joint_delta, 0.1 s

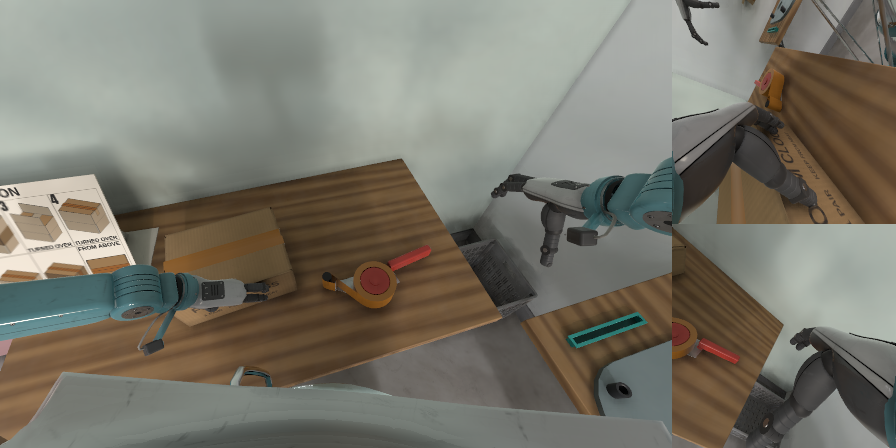R joints 87 79 -99 126 55 -50 45, 419 -306 1084, 0 0 -100, 97 26 0, 96, tips 15 -29 113, 21 122 114, 4 123 115. L joints 36 70 -84 116 39 -20 -13, 314 242 888, 25 8 -97, -30 95 0, 96, tips 16 13 123, 22 -105 124, 4 -106 126. Torso joints 449. Base. Head 4 54. Camera 102 5 1496, 59 4 -81, 7 -100 0

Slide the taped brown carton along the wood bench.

R499500499500499501500500t500499500m500500500 L639477391427665535382500t498499500i500500501m500500500 B500500500 E499500
